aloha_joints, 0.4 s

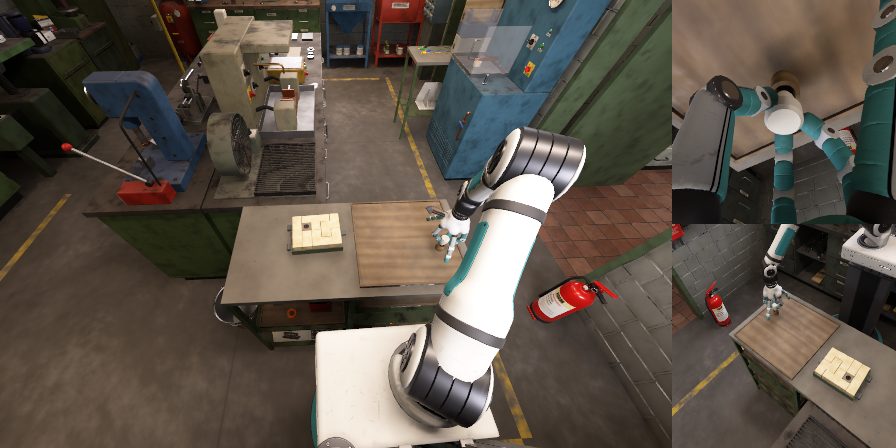R joints 31 46 98 0 35 56, 533 -285 81, 0 0 -100, 5 -100 0, 28, tips 0 -22 146, 100 -33 140, 13 18 146, -13 17 146, -91 -30 145. Torso joints 805. Base. Camera 17 180 894, 60 -4 -80, -7 -100 0
[0.542, 0.804, 1.713, -0.001, 0.618, 0.983, 0.18, 0.000, -0.022, 0.146, 0.100, -0.033, 0.140, 0.013, 0.018, 0.146, -0.013, 0.017, 0.146, -0.091, -0.030, 0.145, 0.805, 0.000, 0.000, 0.000]

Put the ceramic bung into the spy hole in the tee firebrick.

[0.542, 0.784, 1.716, -0.001, 0.636, 0.984, 0.08, 0.000, -0.007, 0.138, 0.100, -0.033, 0.140, 0.004, 0.006, 0.139, -0.004, 0.006, 0.139, -0.090, -0.030, 0.145, 0.805, 0.000, 0.000, 0.001]
